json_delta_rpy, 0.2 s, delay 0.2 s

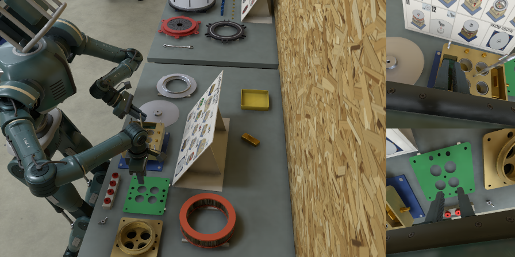R 459 -270 951, 0 0 -100, 0 -100 0, 26. L 399 44 951, 76 0 -64, 0 -100 0, 9. Base. Camera 743 -1135 2019, -8 72 -68, 99 10 -1

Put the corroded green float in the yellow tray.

{"left": {"position": {"x": 1.0, "y": -0.1, "z": -2.7}}}
